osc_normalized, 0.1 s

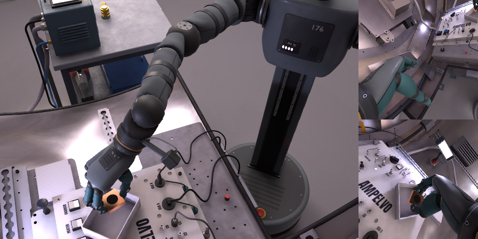R 684 -258 121, 4 -3 -100, 88 -47 5, 34, tips 15 22 124, 24 70 125, 6 70 125, -10 43 56, -22 42 51. L 378 195 325, 0 0 -100, -100 0 0, 96, tips 15 12 123, 21 -106 124, 4 -106 125, -13 -107 122, -28 -104 102. Camera 981 29 830, -60 -27 -76, -41 91 0

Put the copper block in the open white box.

[-0.001, 0.003, -0.001, 0.000, 0.000, 0.000, 0.61, 0.000, 0.000, 0.000, 0.000, 0.000, 0.000, 0.000, 0.000, 0.000, 0.000, 0.000, 0.000, 0.000, 0.000, 0.000, 0.000, 0.000, 0.000, 0.000, 0.000, 0.000, -1.00, 0.000, 0.000, 0.000, 0.000, 0.000, 0.000, 0.000, 0.000, 0.000, 0.000, 0.000, 0.000, 0.000, 0.000, 0.000]
